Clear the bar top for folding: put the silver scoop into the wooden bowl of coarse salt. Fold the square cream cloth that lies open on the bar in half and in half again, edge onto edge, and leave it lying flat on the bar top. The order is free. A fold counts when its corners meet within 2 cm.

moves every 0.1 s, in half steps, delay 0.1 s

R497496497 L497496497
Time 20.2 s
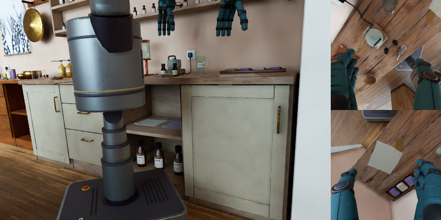C512 R605463610501600500475500597202t500381732i537616735m500616735r463616735e533335533 L508447699500600500525500403202t500620732i537383734m500383734r463383734e429303644

Li500497499r500497499
Li500483493r500483493
Li500472487r500472487
Li500463478r500463478
Li500474482r500474482
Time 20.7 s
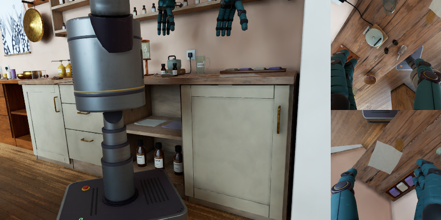C512 R605462610501600500475500597202t500381732i537616735m500616735r463616735e533335533 L508447699500600499525500403202t500620732i537355721m500383734r463355721e429303644

Li500481485r500481485
hold
Lr500495496
hold
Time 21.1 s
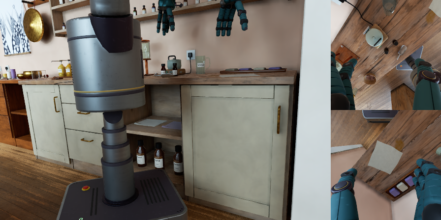C512 R605462610501600500475500597202t500381732i537616735m500616735r463616735e533335533 L508447699500600500525500403202t500620732i537336707m500383734r463336707e429303644

Ri500504499r500504499
Ri500517493r500517493
Ri500527487r500527487
Ri500531483r500531483
Ri500522486r500522486
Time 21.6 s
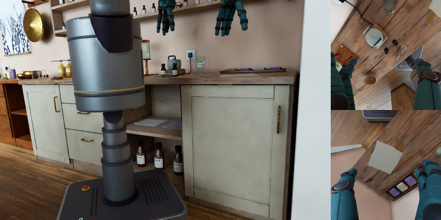C512 R605462610501600500475500597202t500381732i537638725m500616735r463638725e533335533 L508447699500600499525500403202t500619732i537336707m500383734r463336706e429303644

Ri500520485r500520485
Ri500513489r500513489
hold
Ri500503497r500503497 Lm500501500
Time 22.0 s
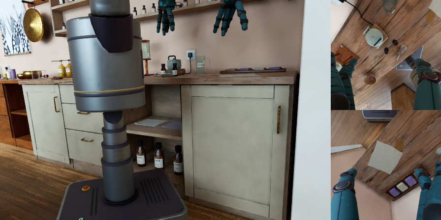C512 R605462610501600500475500597202t500380732i537663708m500616735r463663708e533335533 L508447699500600499525500403202t500619732i537336707m500383734r463336706e429303644

L497500495500506500500t500494500m500506500
L496504491500514500500t500488500m500512500
L493510487500522500500t500489500m500512500
L490512484502530500500t500491500m500511500
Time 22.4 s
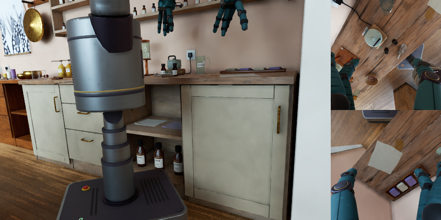C512 R605463610501600500475500597202t500381732i537664707m500616735r463664707e533335533 L508449698499600499516499401185t500609732i537336707m500395735r463336706e429303644

L489516480502534500500t500493500m500511500
L491516479500534500500t500494500m500511500
L489516480500534500500t500494499m500511499
R500498498 L490516482500534500500t500493499m500511500
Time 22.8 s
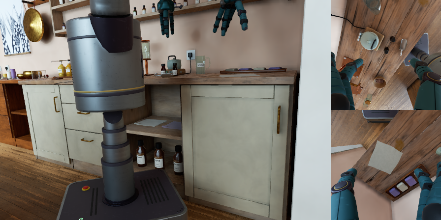C512 R605462610501600500475500597202t500381732i537664707m500616735r463664707e533335533 L506453695499600500492500400166t500602733i537336706m500407735r463336706e428303644

L490516482500534500500t500492499m500512500
L490516482500534500500t500491500m500513500
L489516480500534500500t500491500m500512500
L489516480500534500500t500491500m500512500
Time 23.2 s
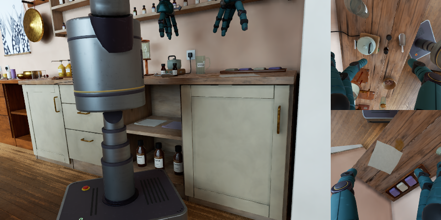C512 R605463610501600500475500597202t500381732i537664707m500616735r463664707e533335533 L504458691500600500462500408139t500591732i537336706m500424734r463336706e428303644

L490516482500532500500t500491500m500512500
L488516482500532500500t500490500m500512500
L490516482500534500500t500490500m500512500
L490516482500534500500t500489500m500512500
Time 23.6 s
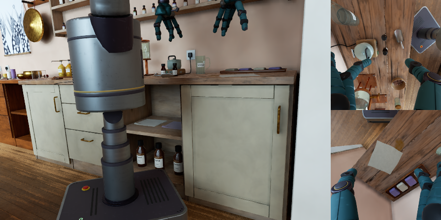C512 R605463610501600500475500597202t500381732i537664707m500616735r463664707e533335533 L502462687500600500438500421113t500580732i537336706m500439734r463336706e428303644

L490516482500534500500t500489500m500512500
L489516480500534500500t500490500m500512500
L489516480500534500500t500490500m500512500
L492516481500534500500t500488500m500512500
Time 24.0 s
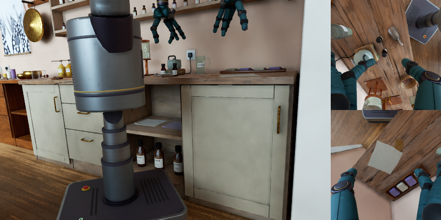C512 R605463610501600500475500597202t500381732i537664707m500616735r463664707e533335533 L501466684500600500422500438090t500570732i537336706m500452735r463336706e428303644

L490518482500534500500t500488500m500512500
L490518482500534500500t500488500m500512500
L490516482500534500500t500488500m500505500
L487516480500534500500t500488500m500504500
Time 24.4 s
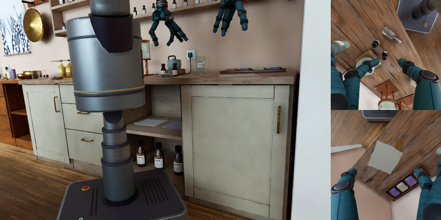C512 R605463610501600500475500597202t500381732i537664707m500616735r463664707e533335533 L499471681500600500408500462062t500556732i537336706m500467735r463336706e429303645

L490516482502534500500t500488500
L490516482502534500500t500488500
L490516482500534500500t500487500
L490516482500534500500t500497499i500501501m500505499r500501501
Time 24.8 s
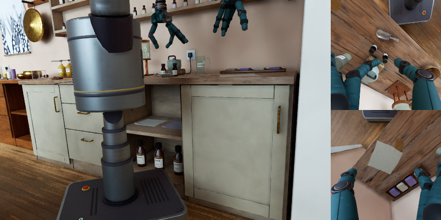C512 R605463610501600500475500597202t500381732i537664707m500616735r463664707e533335533 L497475677500600500401500488045t500542732i537336706m500469735r463336706e430304646

L489516480500534500500t500490497i500507506m500519494r500507506
L490516482500534500500t500495500i500499500m500499500r500500499
L490516482500534500500t500491499i500502502m500507498r500502502
L490518482500534500500t500499501i500496497m500490503r500496497
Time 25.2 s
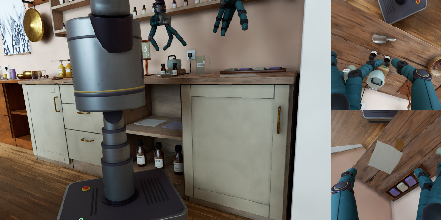C512 R605463610501600500475500597202t500381732i537664707m500616735r463664707e533335533 L495480674500600500401500515029t500533731i537338709m500477732r463339709e431304647

L490518482502534500500t500501501
L490516482502534500500
L490516482500534500500
L490516482500534500500
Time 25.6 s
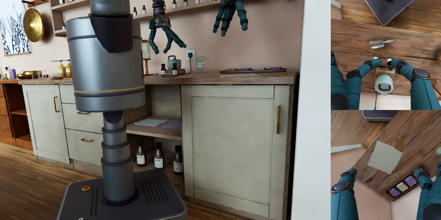C512 R605463610501600500475500597202t500381732i537664707m500616735r463664707e533335533 L493485670499600500410499545035t500533732i537336706m500470734r463336707e434306648

L492518481500534498500
L492518483500534498500
L490516484500534500500
L490516484502534500500
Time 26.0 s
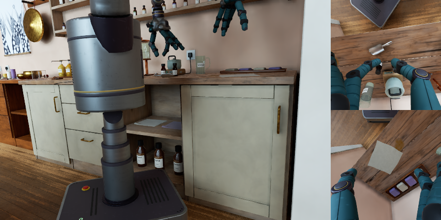C512 R605463610501600500475500597202t500381732i537664707m500616735r463664707e533335533 L492490667500600500426500567035t500533732i537335706m500470734r463336707e436307650

L490518484502534500500
L492518483500534500500
L493518485500534500500
L493518487500534498500
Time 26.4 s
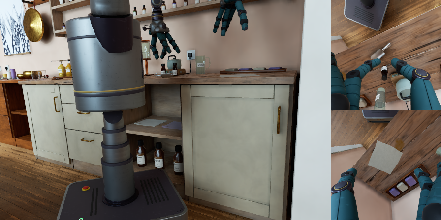C512 R605463610501600500475500597202t500381732i537664707m500616735r463664707e533335533 L490494664500600500446500584035t500533732i537335706m500470734r463336707e439309653

L491518486500534498500
L491518488502534500500
L495520489502534500500
L495520489500534500500
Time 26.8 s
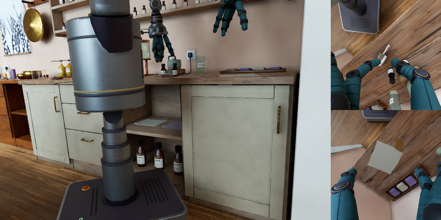C512 R605463610501600500475500597202t500381732i537664707m500616735r463664707e533335533 L489499662500600500468500595035t500533732i537335706m500470734r463336707e441310655

L496522493500534500500
L497522497502534498500
L497522497502534498500
L497520497500532500500
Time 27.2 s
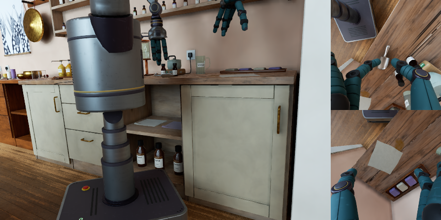C512 R605463610501600500475500597202t500381732i537664707m500616735r463664707e533335533 L489505661500600500495500600035t500533732i537335706m500470734r463336707e446313658

L498514498500524500500
L500510498502516500500
L499504496502510500500
L497498497
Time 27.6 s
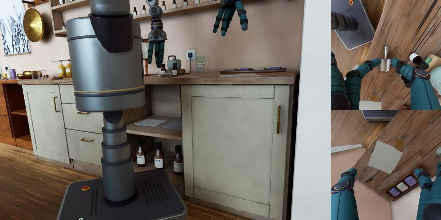C512 R605463610501600500475500597202t500381732i537664707m500616735r463664707e533335533 L489508661500600500512500599035t500533732i537335706m500470734r463336707e450316661

hold
hold
hold
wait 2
L499494494
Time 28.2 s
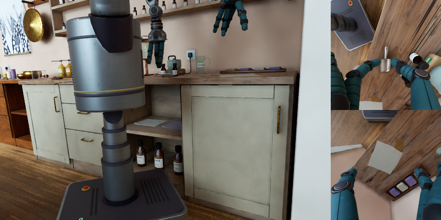C512 R605463610501600500475500597202t500381732i537664707m500616735r463664707e533335533 L489508661500600500513500599035t500533732i537335706m500470734r463336707e450316661

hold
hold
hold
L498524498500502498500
